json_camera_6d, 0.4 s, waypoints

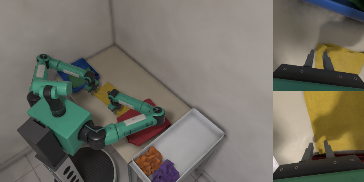R -159 163 1789, 2 63 77, 72 -54 43, 33. L -362 15 1906, 1 61 79, 70 -57 43, 26. Base. Camera 1543, 0 -61 -79
{"right": {"position": [-0.159, 0.163, 1.789], "rotation": [-0.691, -0.551, 0.468, 0.723, -0.542, 0.429], "gripper": 0.033}, "left": {"position": [-0.362, 0.015, 1.906], "rotation": [-0.716, -0.548, 0.433, 0.698, -0.572, 0.431], "gripper": 0.026}, "base": [0.000, 0.000, 0.000]}

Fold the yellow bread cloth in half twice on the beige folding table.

{"right": {"position": [-0.156, 0.172, 1.798], "rotation": [-0.690, -0.528, 0.495, 0.722, -0.547, 0.423], "gripper": 0.028}, "left": {"position": [-0.362, 0.023, 1.915], "rotation": [-0.716, -0.549, 0.431, 0.698, -0.583, 0.416], "gripper": 0.026}, "base": [0.000, 0.000, 0.000]}
